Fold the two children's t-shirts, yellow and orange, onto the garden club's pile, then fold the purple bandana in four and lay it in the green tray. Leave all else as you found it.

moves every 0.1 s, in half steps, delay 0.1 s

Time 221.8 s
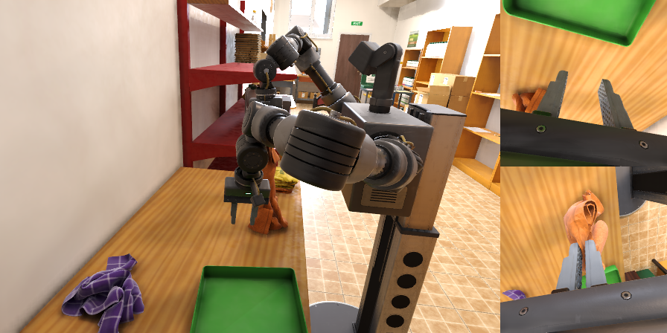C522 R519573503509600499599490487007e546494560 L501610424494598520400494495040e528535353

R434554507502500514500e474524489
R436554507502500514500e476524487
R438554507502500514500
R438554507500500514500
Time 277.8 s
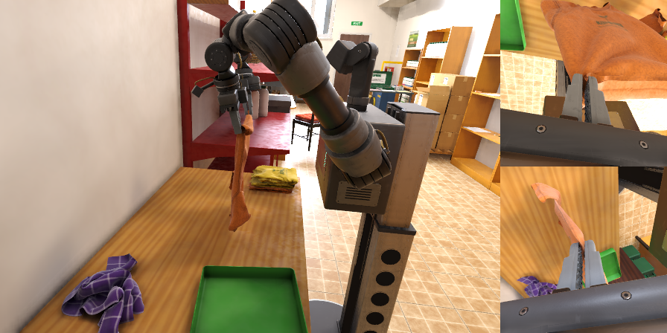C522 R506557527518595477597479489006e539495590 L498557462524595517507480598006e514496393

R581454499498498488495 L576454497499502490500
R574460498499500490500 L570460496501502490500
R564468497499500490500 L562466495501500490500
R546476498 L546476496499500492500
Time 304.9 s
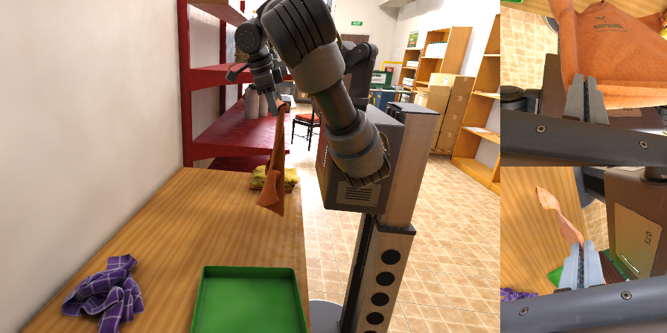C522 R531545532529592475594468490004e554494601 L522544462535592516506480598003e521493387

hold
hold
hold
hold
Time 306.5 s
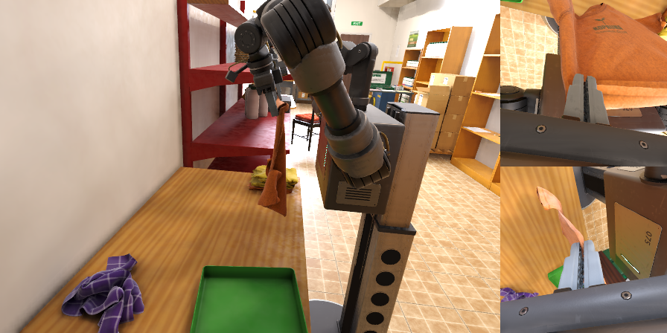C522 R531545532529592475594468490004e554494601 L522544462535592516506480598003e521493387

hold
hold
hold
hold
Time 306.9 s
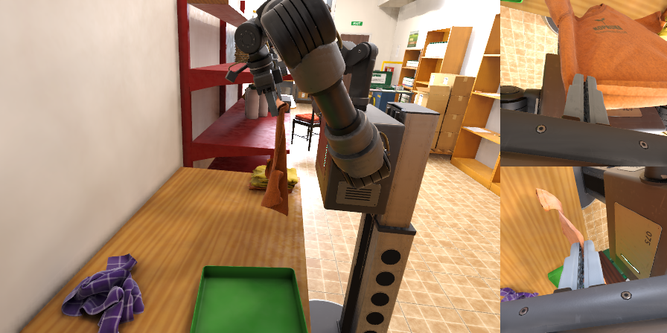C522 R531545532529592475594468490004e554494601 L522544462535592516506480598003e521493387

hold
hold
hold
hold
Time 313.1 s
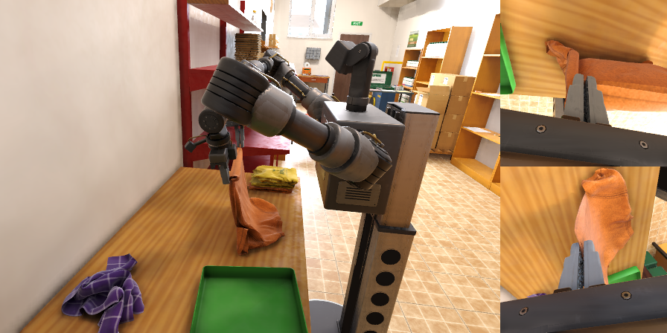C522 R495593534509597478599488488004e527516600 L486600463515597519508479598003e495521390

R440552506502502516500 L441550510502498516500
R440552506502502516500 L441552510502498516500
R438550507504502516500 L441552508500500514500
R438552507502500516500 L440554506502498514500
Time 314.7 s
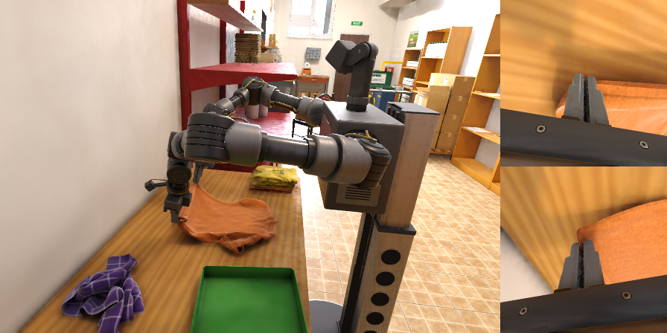C522 R449636540475595483596522484004e508545591 L443640469484596523511479597003e482548404

R443556508502500512500 L454544504501500508500
R443554508502502512500 L454544502501500508500
R447548507501502510500 L458538504
R454540506501502510500 L464532505501498506500
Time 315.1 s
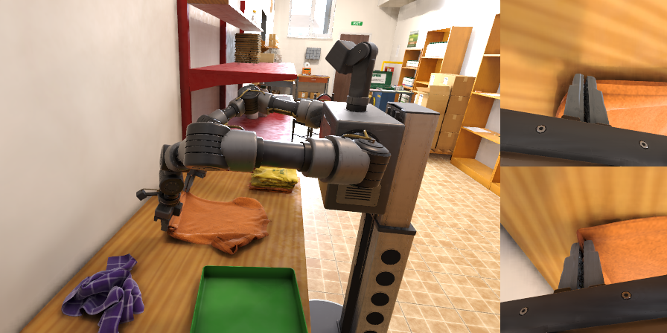C522 R438647541468593484594529484004e504554587 L434649470479595524512479597003e480554408

R465528507 L474524504
R476518503501500506500e494516487 L484514502501500504500
R486508502e497504492 L492506501
Re500500498
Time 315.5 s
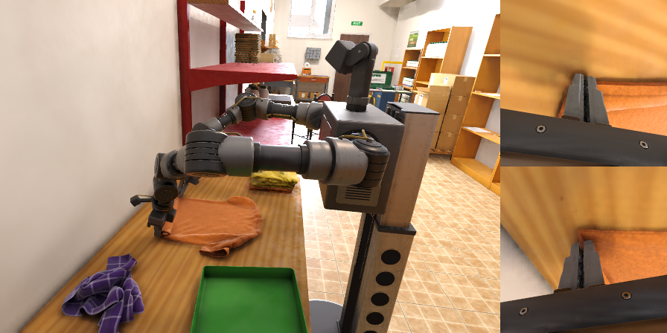C522 R431654542464592484593533484004e502561583 L428654471476594524512478597003e479559411

hold
hold
hold
hold
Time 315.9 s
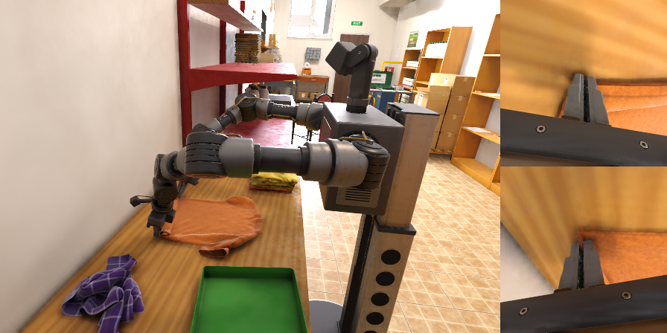C522 R430654542464592484593534484004e502561582 L428654471476594524513478597003e479560411

L500500500500500500525
hold
hold
hold
hold
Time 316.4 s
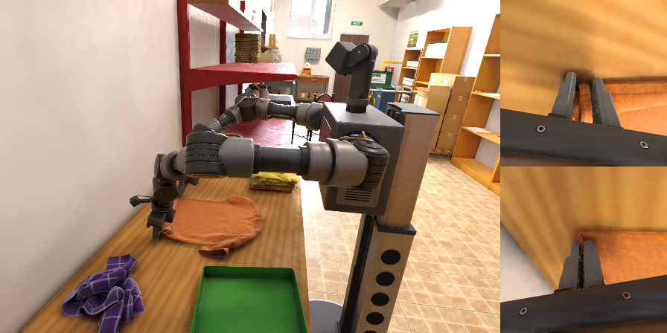C522 R430654542464592485593534484004e502561582 L428654471476594524512478597027e479560411

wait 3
L502492500500496500500
L504480497500490498500
L505468495499480496500
L509462495501470494500
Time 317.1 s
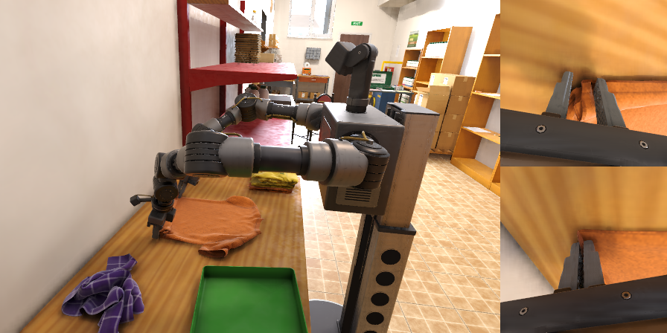C522 R430654542464592485593534484004e502561582 L428652471476594523510478597028e479559411

L512468496501464492500
L514478498503462492500
L512488500505460491500
L512492500505460491500
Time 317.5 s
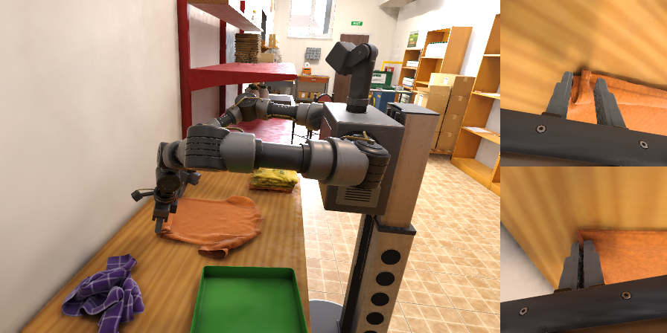C522 R430654542464592485593534484004e502561582 L430646470475595519487477597028e480555411

L514494502505460491493e499498506
L516494502505462491500e499496506
L514494502505462493500
L514496502505462491500
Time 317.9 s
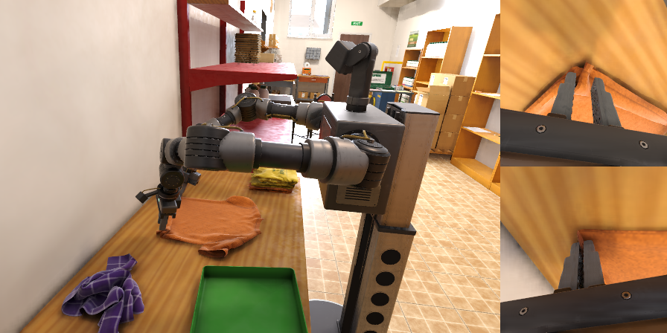C522 R430654542464592485593534484004e502560582 L433645470476596516460475588021e480555411

R500500500 L514498502505460491495
L516498502505460493500
L518500501503460494500
L518502501503460494500
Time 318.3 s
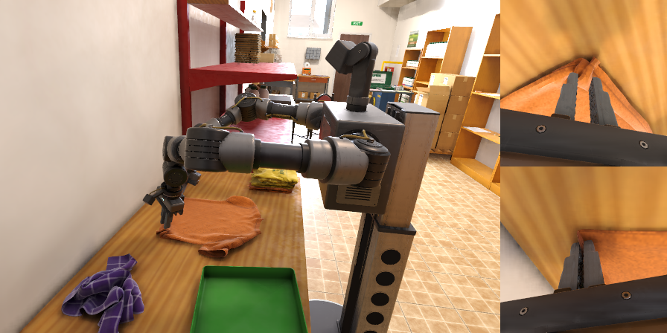C522 R430654542464592485593534484004e502560582 L436644471477597513437475573016e479556412

L518506501503460494500
L518508501503460495500
L519510503503460495492
L519512503503460495500
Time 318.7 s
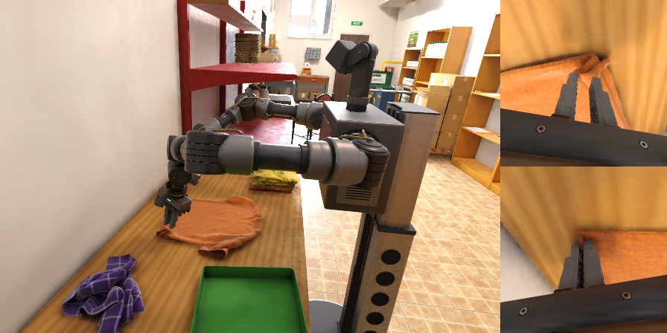C522 R430654542464592485593534484004e502560582 L439645471478597509418477553016e479558413

L519514505503460495500
L521518503501460496500e498512516
L519516503501464496500e500508516
L517514504502470498500
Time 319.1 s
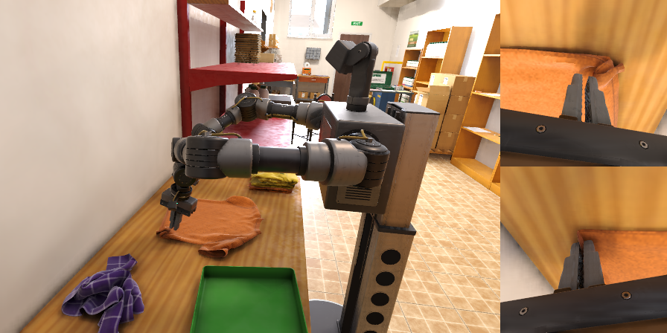C522 R430654542464592485593534484004e502560582 L443648472479598505406478528006e479561415

L512516502502480498500
L504514501
L504520499
L502522500500500500500
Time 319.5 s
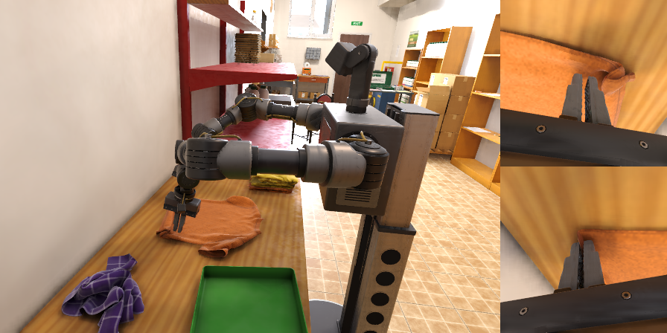C522 R430654542464592485593534484004e502561582 L445651472480598503403479513006e479563417

L502520500
L500518500
L496510501500500500510
L492504499
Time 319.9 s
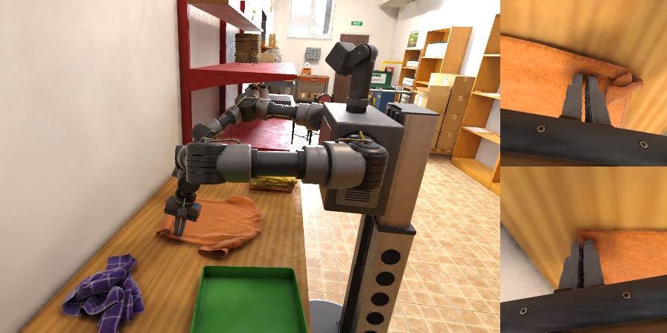C522 R430654542464592485593534484004e502561582 L446655472480598503403480513006e479566417

L490502499500500498516
L488504502499500496500
L488506502499500492510
L486506500499500490500
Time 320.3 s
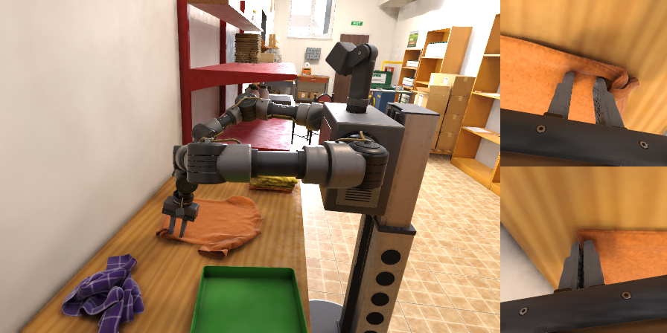C522 R430654542464592485593534484004e502561582 L444655472481598503403481513026e479566418

L488508500499500490510
L486508502499500492500
L488508502499500492511
L486506502499500494500
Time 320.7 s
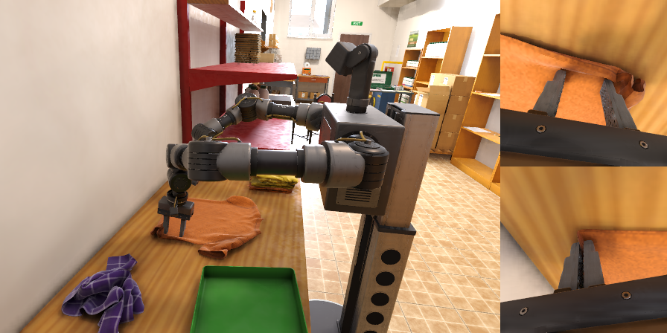C522 R430654542464592485593534484004e502561582 L441655473487599502402487513045e479566422

L488506502499500496510
L488506500500500498500
L488506500500500498510
L486506500500500498500
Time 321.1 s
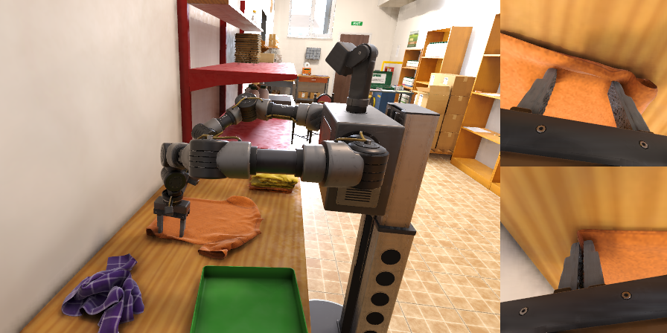C522 R430654542464592485593534484004e502561582 L439655473491600502401491513065e479566426

L486506500498500498510
L486506500498500498500
L488506500500500498510
L488506502
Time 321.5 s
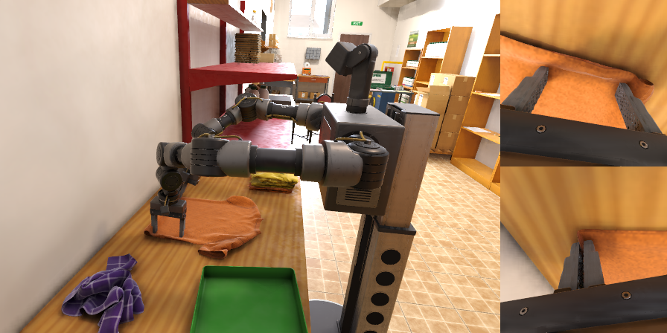C522 R430654542464592485593534484004e502561582 L436655473494600501401494513085e479567430

L488506502500500500510
L486506502
L490506501
hold
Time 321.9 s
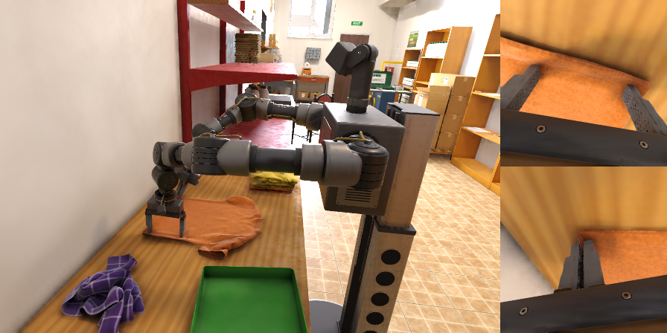C522 R430654542464592485593534484004e502561582 L434655473495600501401495513104e479567433

L496506499
hold
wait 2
R500500500500500500525 L496498501
L496490501501502504493
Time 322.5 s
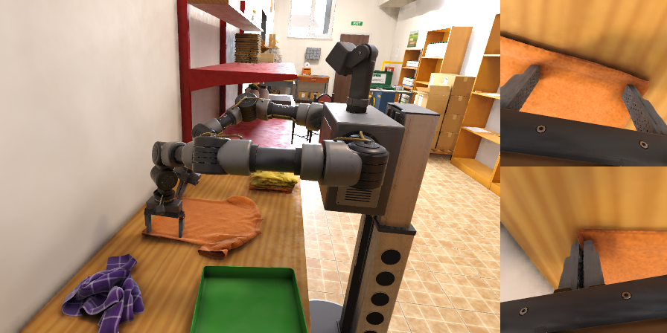C522 R430654542464592485593534484004e502561582 L434655473495600501401495513104e480567434

L494478501501504506500
L496470499501508506490
R504500499502496500500 L495472497501514506500e499472482
R502494502504490499500 L495480497501522504491
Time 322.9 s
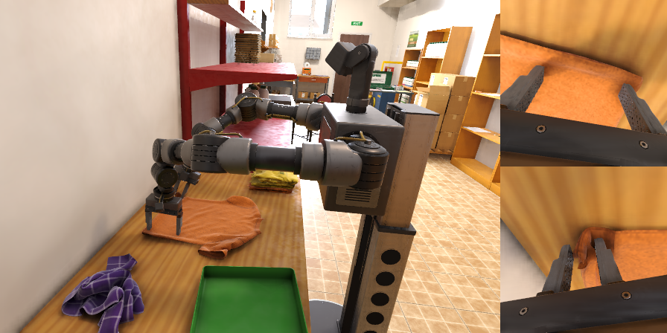C522 R430653542463592485593534484028e502560583 L433652473492600501401492515094e479565432

R504486499506482501500 L493486495499528504500
R504478499508478503507 L491486495499534506492
R504476499510476503500 L491484495499538506500
R504478501512476502500 L493484495499540506493
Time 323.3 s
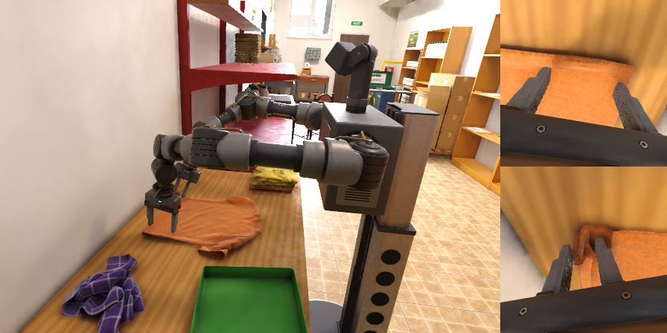C522 R431651542464592484593535495029e502558583 L432648473489599502406489533077e479561429

R504482501512474502500 L491486495499538506500
R504486501512472502500 L491494493499538506494
R502494502512468502500 L489496495499538508500
R500496502512468502500e500502500 L492498497499538508495
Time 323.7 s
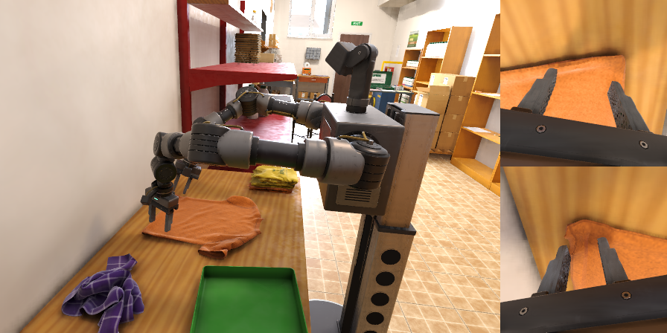C522 R432648543465593486592536514036e502553582 L430646472486599505419486556064e479558426

R500498502515466504500 L489498495497538508500
R502500502515466504500 L489500493497538506494
R500500498515466504500 L489500495497538506500
R500498498514466502500e497502492 L491500495497538506500
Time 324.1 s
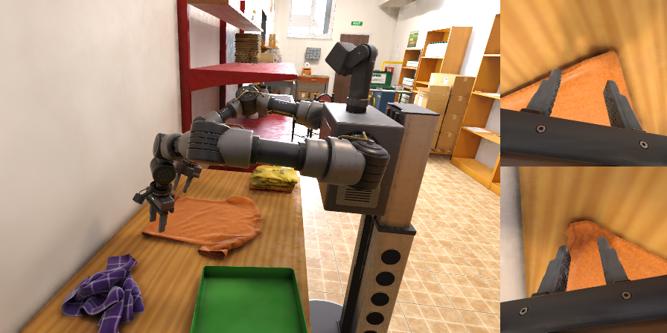C522 R432647543466593487585536538036e502553581 L428646471483598507437483576053e479556423

R500498498514464502500 L491500495495536509500
R500500500514464502500 L492500497495534509492
R500500500514464502500 L492500497495532509500
R502500498514464502500e497502492 L492498497497532506500e501488496
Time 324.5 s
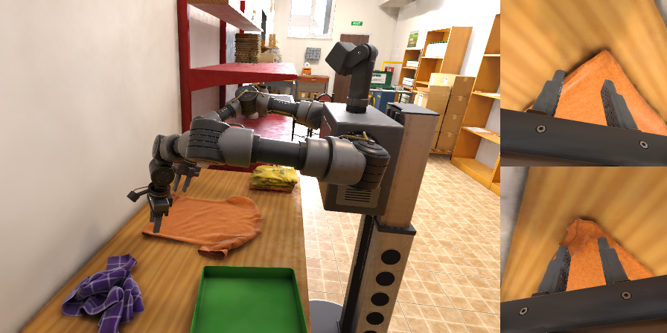C522 R432647543468594488573532561036e502553579 L426646470480598509458483589045e479555422

R502500498514464502500 L491500495497530506500e501488496
R500500500514466502500e497504492 L492502497497530506491
R500498500514464502500e497500490 L492504497497530506500
R502498498514464502500e497506494 L492502497495528507500
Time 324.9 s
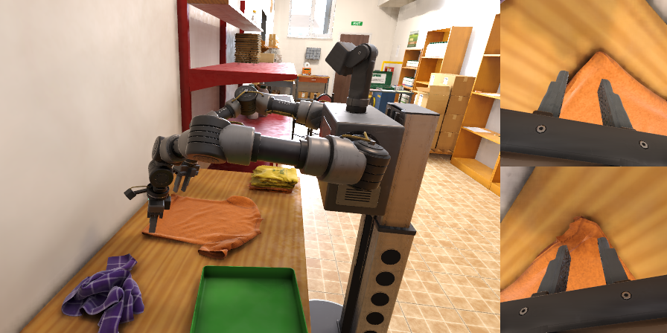C522 R432647542469595490555526579036e501552577 L424646469477597511479484596036e479553421

R501498496514464502500 L491502495495528507500
R499500496514464502500 L492502497497526506500
R500500498514466502500e496500488 L493502495497524505500
R500500498512470500500 L494502497497520505500
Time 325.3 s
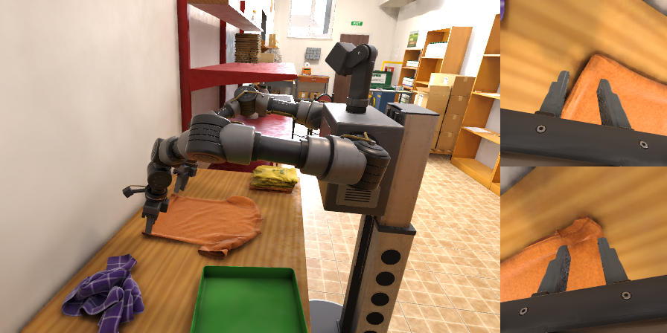C522 R432647542470595492533518592036e501552576 L422647469476596513499486599036e480552420

R502500498510476501500 L496500499497516505500e499508492
R500498500506484501500e500500498 L496502499499510504500
R500498498504490499500
L498500500500502500500
